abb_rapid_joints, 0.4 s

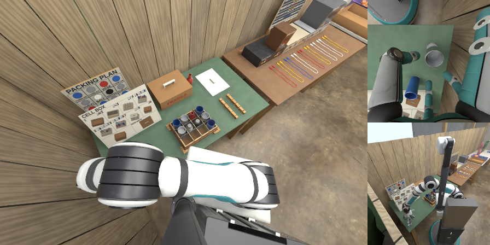R joints -101 51 93 -1 36 19, -50 560 144, 1 0 -100, 12 99 0, 69, tips 0 -43 146, 113 -36 129, 25 34 146, -25 34 147, -113 -36 129. Torso joints 861. Base. Camera -2 206 965, 42 10 -90, 24 -97 0
MoveAbsJ [-101.3,50.9,93.0,-0.7,36.2,18.8], vmax, fine, tool0;
g_MoveTo 69.2;
Set_thumb [0.0,-43.0,146.4];
Set_index [112.7,-36.4,129.0];
Set_middle [24.9,34.4,146.4];
Set_ring [-24.8,34.3,146.6];
Set_little [-112.7,-36.3,129.4];
Set_torso [861.2];
Set_base [0.0,0.0,0.0];

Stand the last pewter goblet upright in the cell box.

MoveAbsJ [-102.6,55.6,88.9,-0.1,35.3,20.4], vmax, fine, tool0;
g_MoveTo 69.1;
Set_index [112.5,-36.5,129.1];
Set_middle [24.9,34.5,146.3];
Set_ring [-25.3,34.4,146.3];
Set_little [-112.3,-36.5,129.7];
